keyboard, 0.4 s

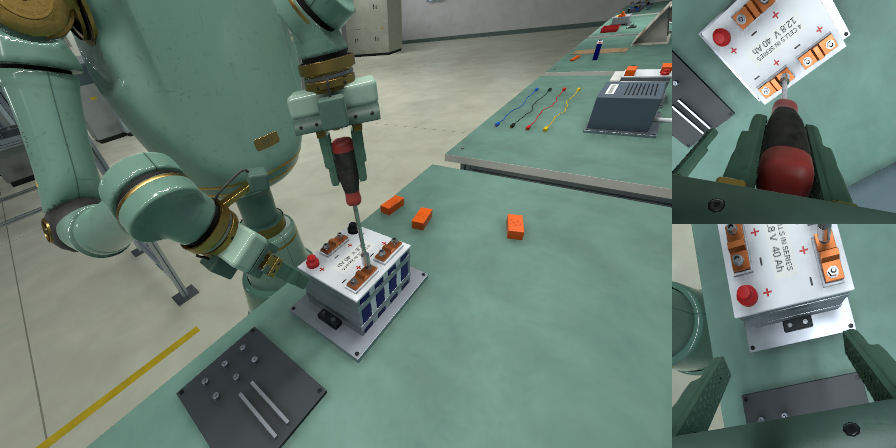R -137 304 346, 34 86 37, 73 0 -68, 94. L -11 191 403, 6 100 -5, 100 -6 -4, 29. Base. Camera 504, -9 57 82, 99 15 0

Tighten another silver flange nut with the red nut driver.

L> d3 f1 w1 k3 q45 j2 x10
